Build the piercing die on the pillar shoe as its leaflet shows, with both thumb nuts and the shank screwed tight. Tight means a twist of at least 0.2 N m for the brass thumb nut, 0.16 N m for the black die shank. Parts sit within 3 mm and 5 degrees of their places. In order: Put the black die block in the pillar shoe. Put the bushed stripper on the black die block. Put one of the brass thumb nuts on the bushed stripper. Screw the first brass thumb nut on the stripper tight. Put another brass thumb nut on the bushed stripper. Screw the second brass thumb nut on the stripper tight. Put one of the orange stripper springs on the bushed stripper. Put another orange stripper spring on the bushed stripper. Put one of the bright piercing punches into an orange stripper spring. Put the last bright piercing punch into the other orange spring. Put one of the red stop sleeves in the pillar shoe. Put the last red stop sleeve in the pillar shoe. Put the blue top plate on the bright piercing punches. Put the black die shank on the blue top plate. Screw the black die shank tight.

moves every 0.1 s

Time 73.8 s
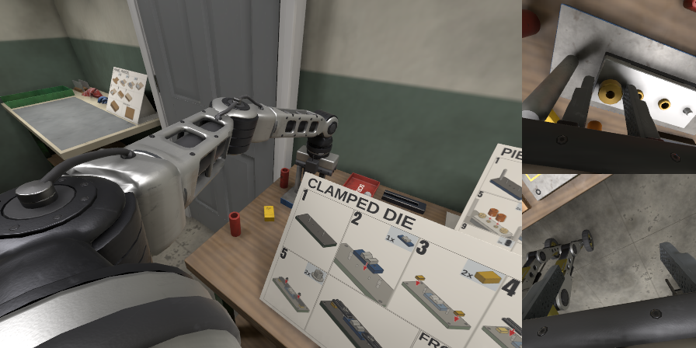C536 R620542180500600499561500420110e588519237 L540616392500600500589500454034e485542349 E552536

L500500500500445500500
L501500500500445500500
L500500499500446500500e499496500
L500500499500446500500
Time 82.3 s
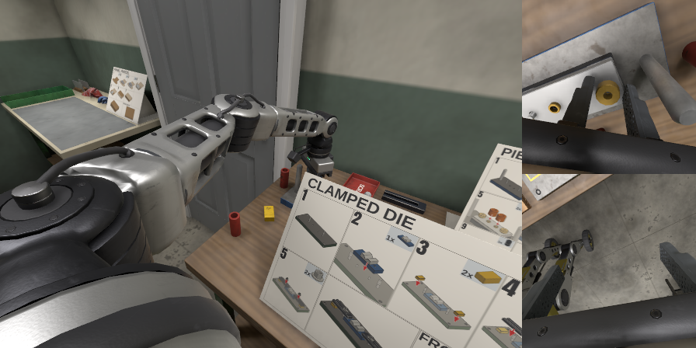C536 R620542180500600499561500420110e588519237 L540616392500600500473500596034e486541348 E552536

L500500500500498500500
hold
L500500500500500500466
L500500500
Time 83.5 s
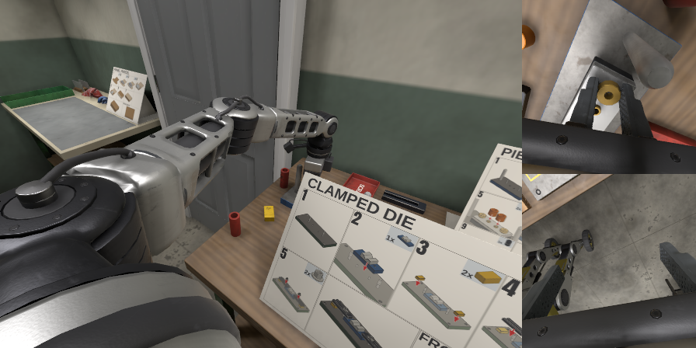C536 R620542180500600499561500420110e588519237 L540616392500600500550500586025e485542348 E552536

L500500500500555500500
L500500499500554500500
L500500499500554500500
L500500499500555500500e499499500
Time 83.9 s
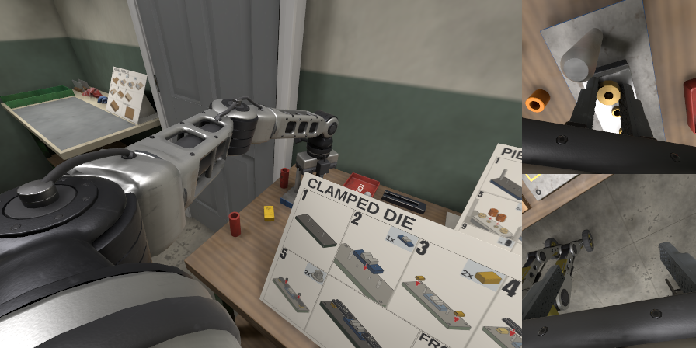C536 R620542180500600499561500420110e588519236 L540616392500600500597500524025e485543348 E552536

L499500499500555500500
L499500499500554500500
L499500499500554500500
L499500498500555500500e499498501
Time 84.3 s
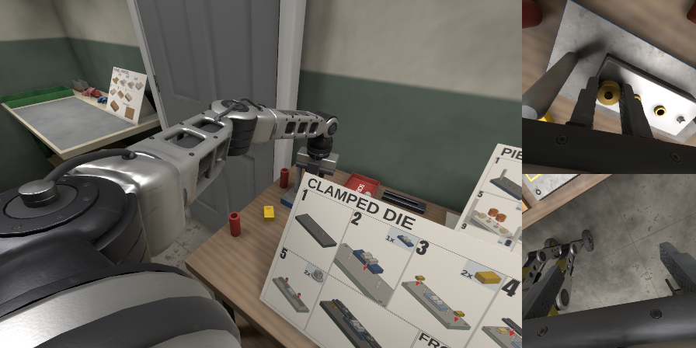C536 R620542180500600499561500420110e588519236 L540616392500600500584500446025e485543348 E552536

L498500498500555501500
L498500498499554501500
L497499499500554501500
L497499499500554501500
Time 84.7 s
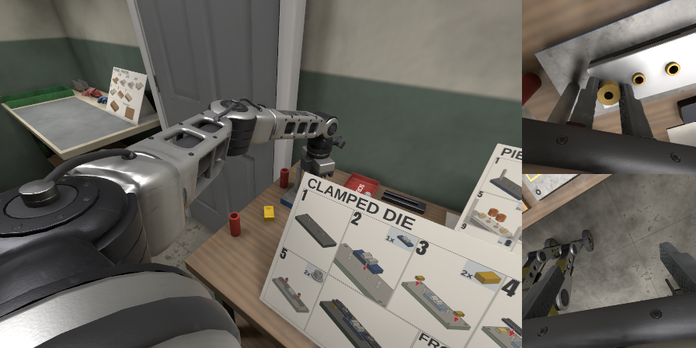C536 R620542180500600499561500420110e588519236 L540616392500600500519500402025e484543348 E552536

L497499499500554501500e500500501
L497499499500555501500
L497499499500555501500
L497499500500554501500e501498500
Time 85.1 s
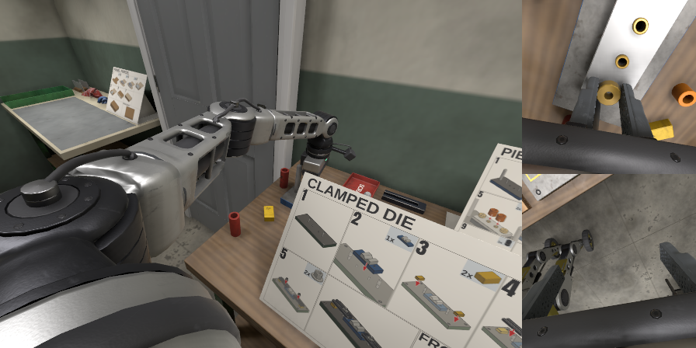C536 R620542180500600499561500420110e588519236 L540616392500600500442500418025e484544348 E552536

L497499500500554501500
L498499500501554501500
L498499500501554501500
L498499501500554500500
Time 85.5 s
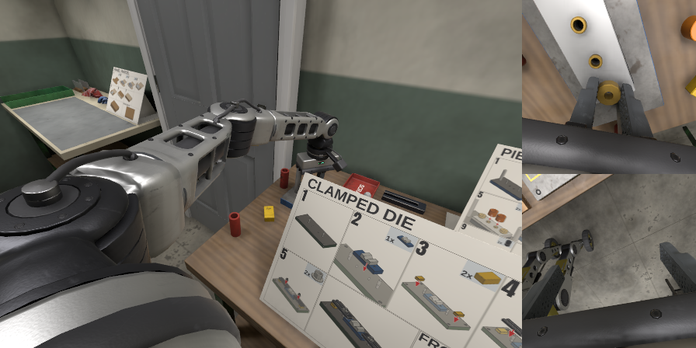C536 R620542180500600499561500420110e588519237 L540617392500600500401500485025e485544348 E552536

L498498501500555500500e500499501
L499499501501555500500
L499499501500551500500
L500499501500532500500
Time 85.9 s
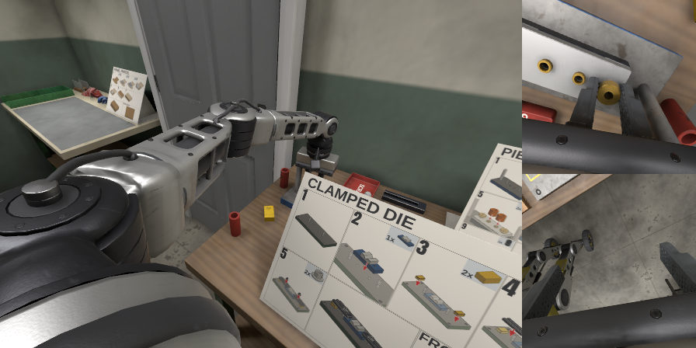C536 R620542180500600499561500420110e588519237 L540616392500600500417500556025e485544348 E552536

hold
hold
hold
L500499501501500500514
L500500501501496500509
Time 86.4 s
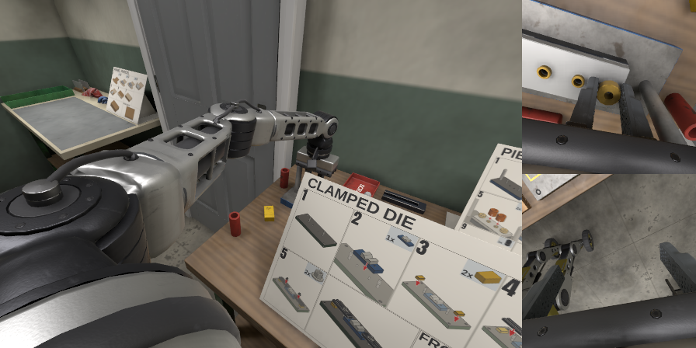C536 R620542180500600499561500420110e588519237 L540616392500600500420500560033e485544348 E552536

L500501500500477500500
L501501499500457500500e502496500
L500500499500448500500
L501499500500446500500
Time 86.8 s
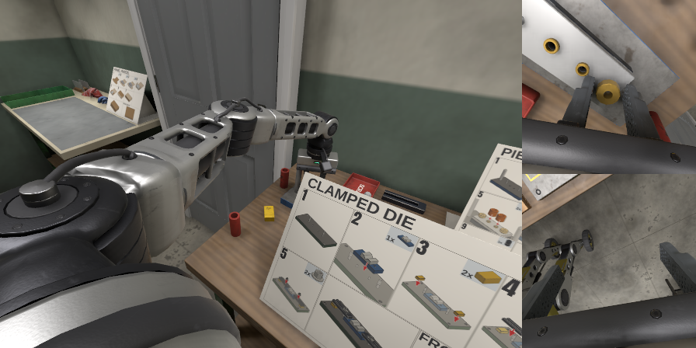C536 R620542180500600499560500420110e588519237 L540616392500600501401500512034e485543348 E552536

L499501500500446500500
L500501500500446500500
L500500500500445500500e499498499
L500500500500445500500
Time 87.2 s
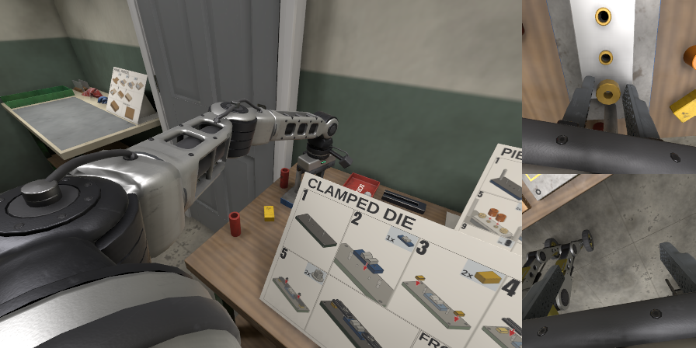C536 R620542180500600499560500420110e588519237 L539617392499600500423500436034e485544348 E552536

L500500500500446500500
L500500500500446500500
L500500500500446500500e501497500
L499500500500446500500
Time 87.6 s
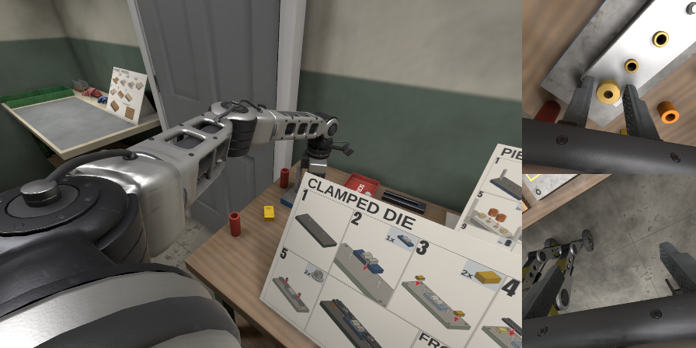C536 R620542180500600499561500420110e588519237 L539617392499600500492500400034e485544348 E552536

L500500500500445500500
L500500500500445500500
L500500500500446500500e501496500
L500499500500446500500
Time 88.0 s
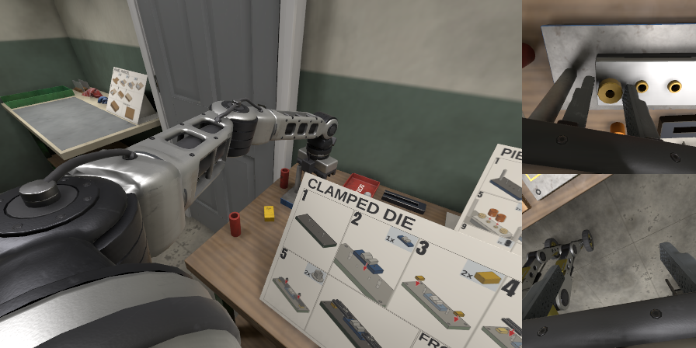C536 R620542180500600499561500420110e588519237 L539617392499600500567500425034e485543348 E552536

L501499500500446500500
L500500500500446500500
L500501500500445500500
L500500500500445500500
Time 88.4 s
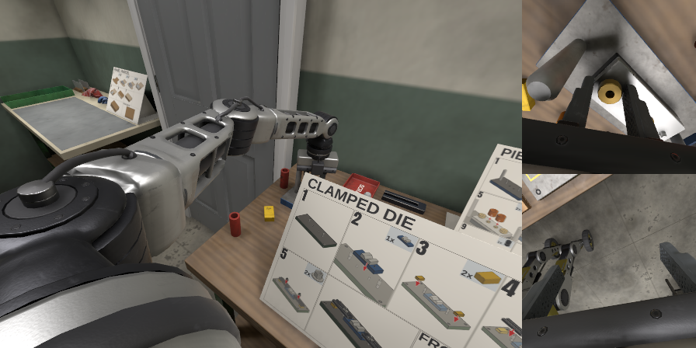C536 R620542180500600499561500420110e588519237 L540617392500600500600500496034e486543348 E552536

L500500500500446500500e500497500
L500500500500446500500
L500500500500446500500
L500500500500446500500
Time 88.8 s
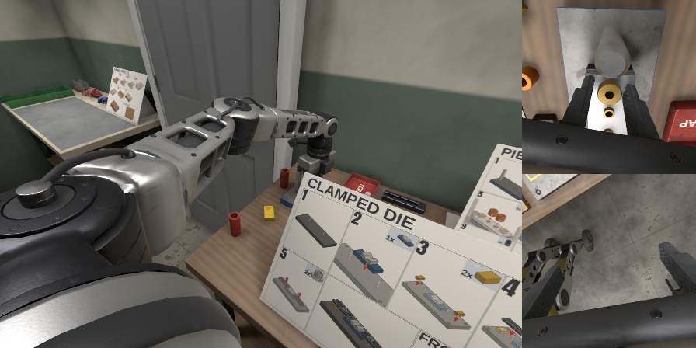C536 R620542180500600499561500420110e588519237 L540616392500600499572500569034e486542348 E552536

L499500501501445500500e500498501
L499500501500445500500
L500499500500446500500
L500500499500450500500
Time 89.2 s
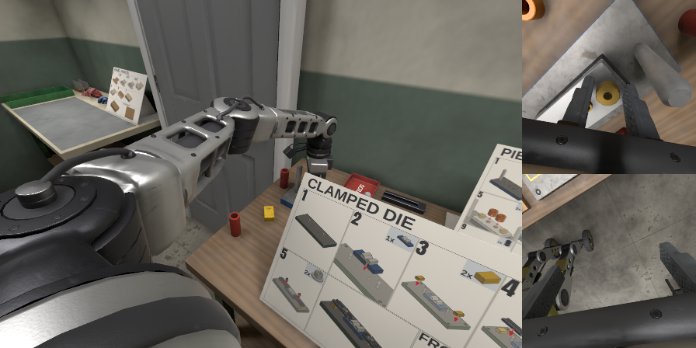C536 R620542180500600499561500420110e588519237 L540617392500600500500500600034e486542348 E552536

L500500500500468500500e500497500
L500500500500488500500
hold
hold
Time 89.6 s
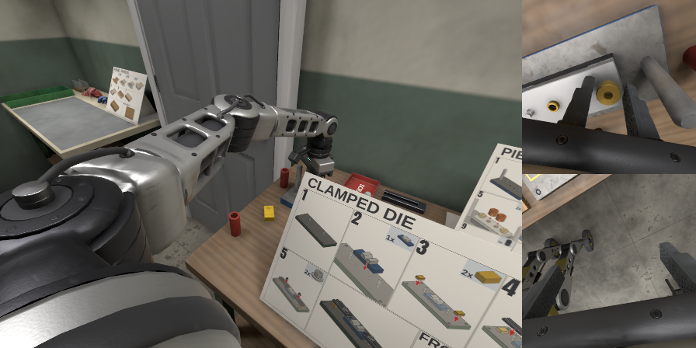C536 R620542180500600499561500420110e588519237 L540616392500600500471500596034e486541348 E552536

L500500500500500500466
hold
hold
hold
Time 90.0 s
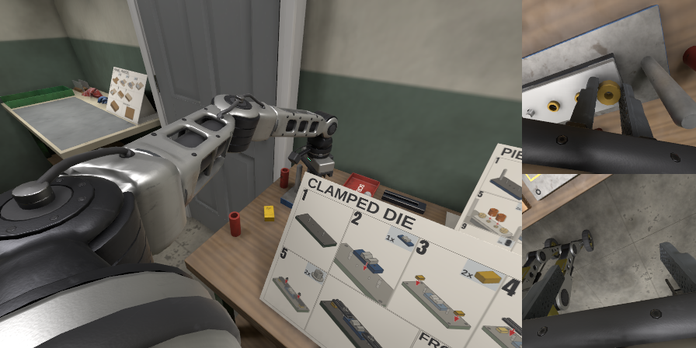C536 R620542180500600499561500420110e588519237 L540616392500600500471500596025e486541348 E552536

L500500501500504500500
L500501501500523500500
L500501500500543500500
L500501500500552500500
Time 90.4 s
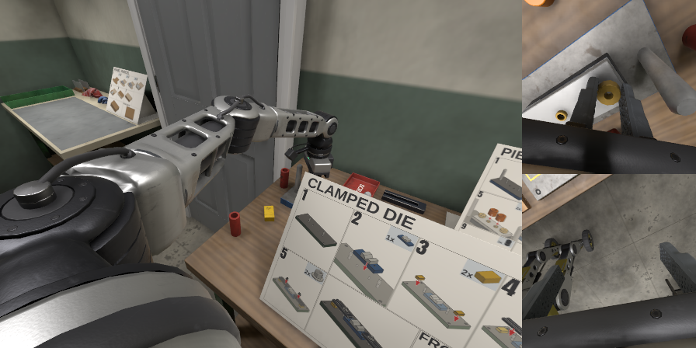C536 R620542180500600499561500420110e588519237 L540616392500600500503500600025e486542348 E552536

L500500500500554500500e500498500
L500500500500554500500
L500500500500554500500
L500500500500555500500
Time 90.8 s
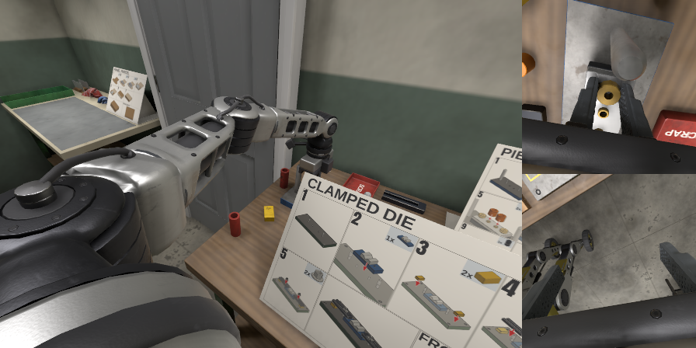C536 R620542180500600499560500420110e588519237 L540616392500600500574500568025e486542348 E552536

L499499499500555500500
L499499499500554500500
L499500499500554500500e501498501
L499500499500555500500
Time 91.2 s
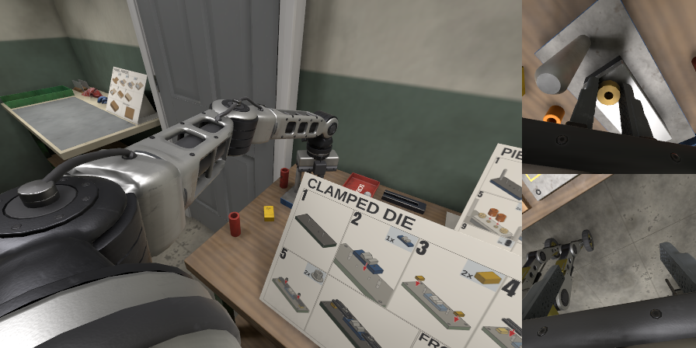C536 R620542180500600499561500420110e588519236 L540617392500600500600500494025e485543348 E552536

L499500499500555500500
L498500499500554500500
L498500499500554501500
L497500500500554501500
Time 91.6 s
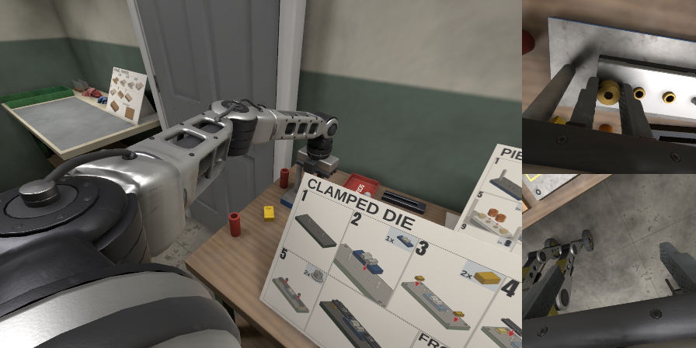C536 R620542180500600499561500420110e588519237 L540617392500600500564500423025e485544348 E552536

L497500500500555501500e499497500
L497499500500555501500
L497499500500554501500
L496499500500554501500
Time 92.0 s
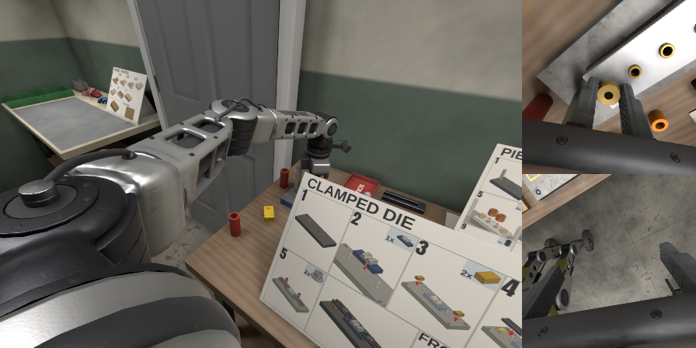C536 R620542180500600499561500420110e588519237 L540617392500600500489500401025e485543348 E552536

L496500501500554501500
L496500501500554501500
L497499501501554501500e500499501
L497499501501554501500
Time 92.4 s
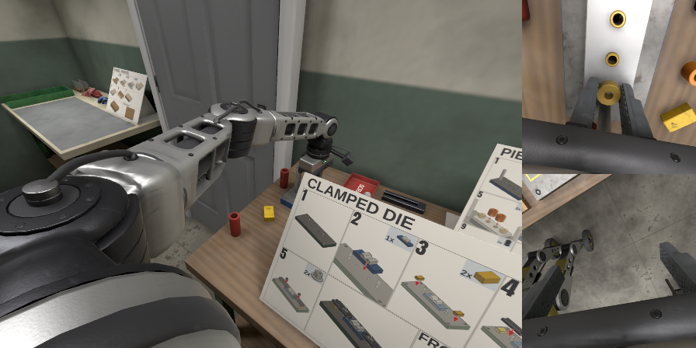C536 R620542180500600499561500420110e588519237 L540617392500600500421500439025e485544348 E552536

L497499501501554501500
L497499501500554500500e498497500
L498499502500554500500
L498499502501554500500
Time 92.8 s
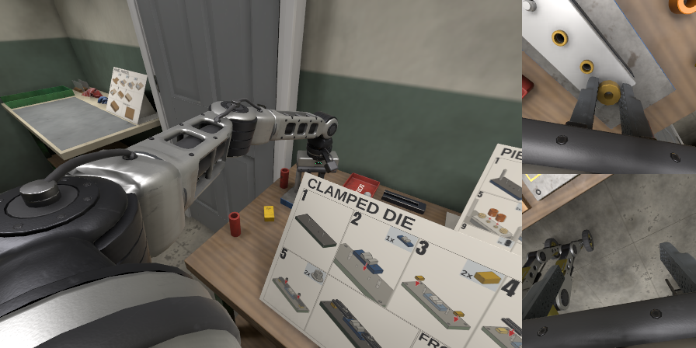C536 R620542180500600499561500420110e588519237 L540617392500600500401500515025e485544348 E552536

L499499502501551500500
L499499502500532500500
L499499502500512500500
hold
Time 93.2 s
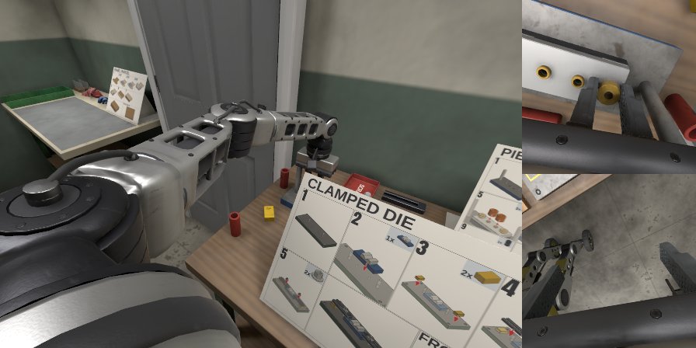C536 R620542180500600499560500420110e588519237 L540617392500600500420500560025e485545348 E552536

hold
L500500502501499500514
L500500502501495500509
L500500500500477500500
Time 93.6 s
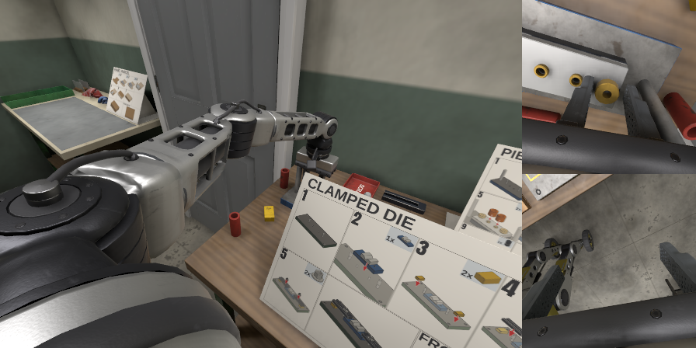C536 R620542180500600499561500420110e588519237 L540617393500600501418500558034e485545348 E552536

L500501499500457500500e500498500
L500501500500448500500
L500499500500446500500
L500500500500445500500
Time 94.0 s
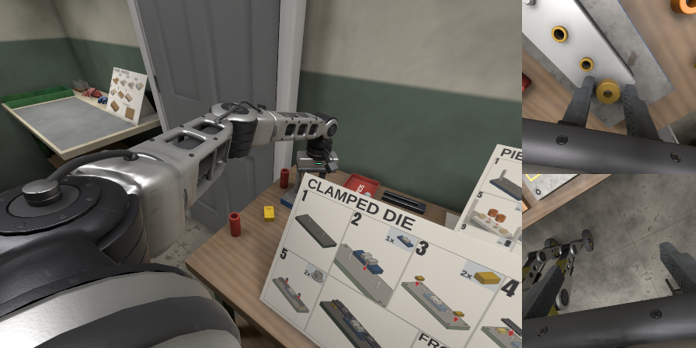C536 R620542180500600499561500420110e588519237 L540617392500600500400500492034e485545348 E552536

L499500500500445500500e498497500
L499500500500446500500
L500499500500446500500
L500500500500446500500
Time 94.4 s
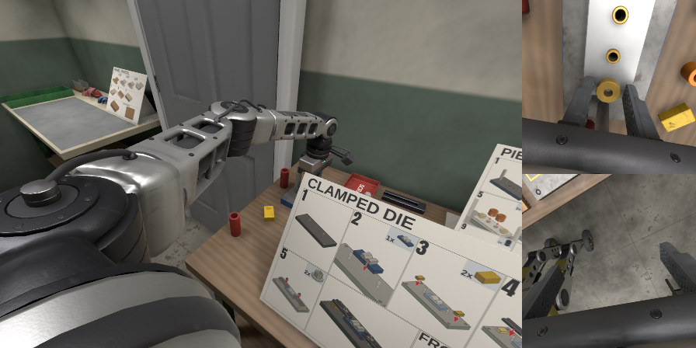C536 R620542180500600499561500420110e588519237 L539617392500600500437500422034e485544348 E552536

L500501500500445500500e501498500
L500500500500445500500
L501499500500446500500
L501500499500446500500
